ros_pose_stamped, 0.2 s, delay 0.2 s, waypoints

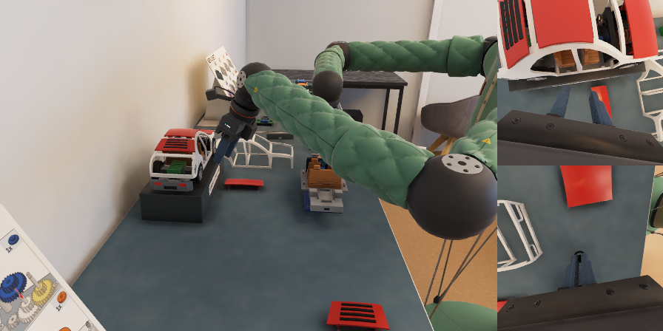R 577 147 895, 0 0 -100, -96 -28 0, 7. L 785 402 967, 42 -6 -91, -14 -99 0, 36. Camera 418 1312 1336, 29 -88 -38, -95 -32 1
right_pose: {position: {x: 0.5765, y: 0.1475, z: 0.8951}, orientation: {x: 0.801, y: -0.599, z: -0.001, w: 0.001}}
right_gripper: {position: 0.0068}
left_pose: {position: {x: 0.7853, y: 0.4022, z: 0.9665}, orientation: {x: 0.974, y: -0.070, z: 0.217, w: 0.015}}
left_gripper: {position: 0.0363}

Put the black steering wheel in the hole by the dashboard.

right_pose: {position: {x: 0.5749, y: 0.1522, z: 0.9551}, orientation: {x: 0.801, y: -0.599, z: -0.001, w: -0.001}}
right_gripper: {position: 0.0050}
left_pose: {position: {x: 0.7758, y: 0.3991, z: 0.9765}, orientation: {x: 0.970, y: -0.110, z: 0.212, w: 0.039}}
